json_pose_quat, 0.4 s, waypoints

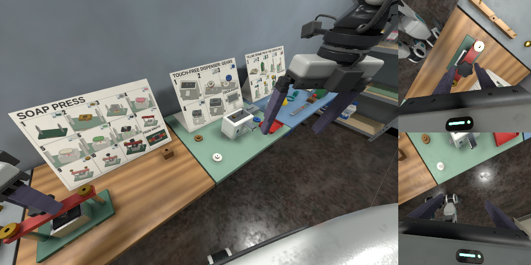R 321 -330 1047, 0 0 -100, -28 -96 0, 128. L 366 301 932, 0 1 -100, 47 89 1, 59. Base. Camera 148 -25 1282, 68 -22 -70, -30 -95 0
{"right": {"position": [0.321, -0.330, 1.047], "rotation": [0.000, 0.990, -0.142, 0.000], "gripper": 0.128}, "left": {"position": [0.366, 0.301, 0.932], "rotation": [0.000, -0.240, -0.971, -0.004], "gripper": 0.059}, "base": [0.000, 0.000, 0.000]}

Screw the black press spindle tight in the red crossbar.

{"left": {"position": [0.366, 0.301, 0.933], "rotation": [0.002, 0.170, -0.985, -0.001]}}
